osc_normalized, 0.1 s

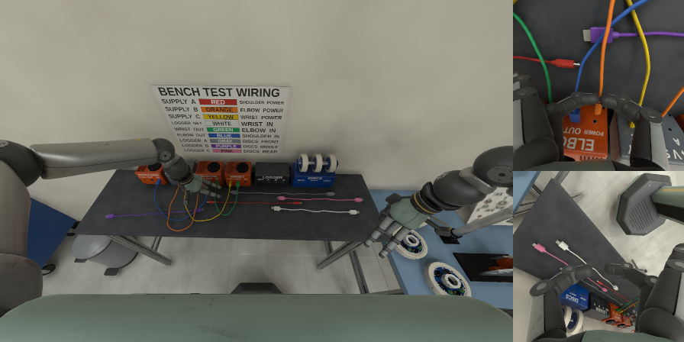R 347 -399 166, 5 16 -99, -80 59 6, 15, tips 0 -17 129, 23 103 129, 0 15 130, -23 103 129. L 544 262 34, 16 -6 -98, 2 100 -6, 0, tips 0 11 128, 23 -99 133, 0 -6 130, -23 -93 138. Base. Head 0 51. Camera 130 0 707, 63 0 -78, 0 -100 0

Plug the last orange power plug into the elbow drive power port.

[0.000, 0.000, 0.000, 0.000, 0.000, 0.000, 0.77, 0.000, 0.000, 0.000, 0.000, 0.000, 0.000, 0.000, 0.000, 0.000, 0.000, 0.000, 0.000, 0.036, -0.007, 0.003, 0.000, 0.019, 0.005, 0.99, 0.000, 0.000, 0.000, 0.000, 0.000, 0.000, 0.000, 0.000, 0.000, 0.000, 0.000, 0.000, 0.000, 0.000, 0.000, 0.000, 0.000]
